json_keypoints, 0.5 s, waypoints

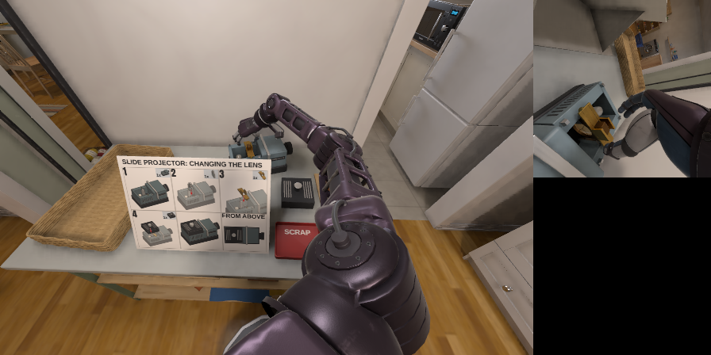R 571 -465 155, 38 -24 -89, 54 84 0, 53, tips 13 6 105, 20 72 105, 5 72 106, -9 33 55, -18 33 50. Base. Head -48 47. Camera 104 -62 612, 45 -50 -74, -74 -67 0
{"arm": {"points": [525.4, -436.0, 262.0, 551.1, -495.9, 154.9, 590.5, -434.5, 154.8], "thumb": [13.0, 6.4, 104.8], "index": [20.2, 71.9, 105.5], "middle": [5.2, 72.2, 105.5], "ring": [-8.5, 33.5, 55.5], "little": [-18.1, 32.8, 49.6]}, "base": [0.0, 0.0, 0.000], "head": [-0.835, 0.828]}

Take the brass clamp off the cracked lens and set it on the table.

{"arm": {"points": [525.2, -436.2, 235.1, 550.9, -496.1, 128.0, 590.2, -434.6, 127.9], "thumb": [13.1, 6.5, 104.8], "index": [20.6, 72.2, 105.4], "middle": [5.2, 72.8, 105.5], "ring": [-8.6, 33.5, 55.5], "little": [-17.6, 32.8, 48.9]}, "base": [-0.1, 0.0, 0.000]}
